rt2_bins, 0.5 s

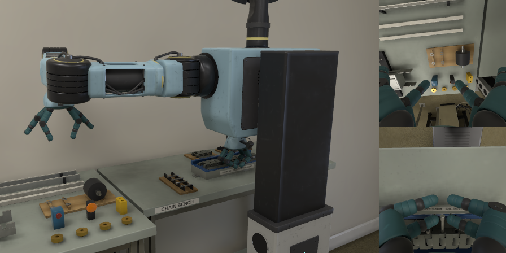R 295 -134 27, -1 0 -100, 0 100 0, 12, tips 19 -14 109, 19 14 109, -19 14 109, -19 -14 109. L 372 474 221, 0 0 -100, -11 -99 0, 112, tips 19 92 115, 19 -92 115, -19 -32 131, -19 31 132. Base. Camera -739 708 483, 83 -51 -22, -52 -85 1

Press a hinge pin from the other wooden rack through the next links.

0 119 128 129 127 125 128 229 128 128 128 128 128 128 128 128 128 128 128 128 128 128 128 128 128 128 0 128 128 128 128 128 128 128 128 128 128 128 128 128 128 128
